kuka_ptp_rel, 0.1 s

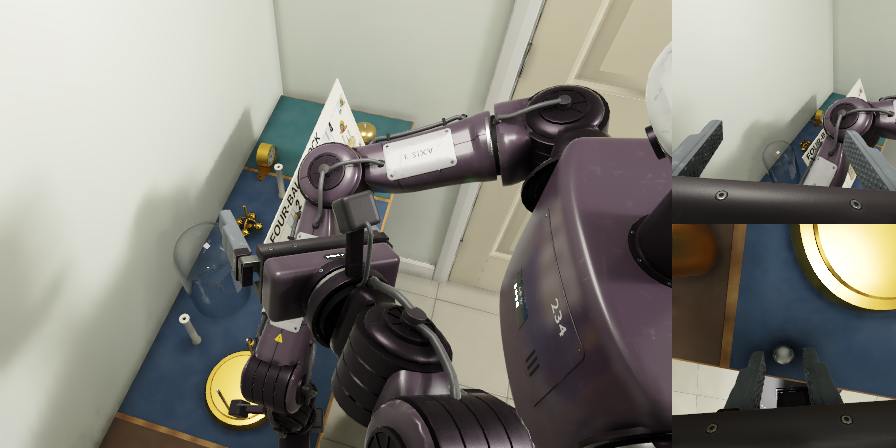R joints 73 3 -110 75 -65 -12 -20, 422 27 27, 0 0 -100, 4 -100 0, 34. L joints 86 43 -41 133 -64 -3 -77, 402 -44 592, 42 -83 -36, -90 -34 -27, 110. Torso joints 851. Base. Camera 347 255 1017, 2 -57 -82, -100 -3 0

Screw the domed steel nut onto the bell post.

R: PTP_REL {A1 -0.41, A2 -0.19, A3 -0.29, A4 -0.63, A5 0.47, A6 -0.05, A7 -0.38}
